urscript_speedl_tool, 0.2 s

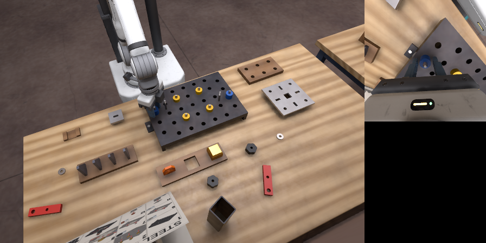R -138 678 509, 0 100 0, 38 0 93, 39. Base. Camera 1522, -4 83 55, 100 5 0

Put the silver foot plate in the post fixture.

speedl(in_tool([0.000, 0.000, -0.067, 0.00, 0.00, 0.00]), a=5)
rq_move(165)
set_base([0.000, 0.000, 0.00])
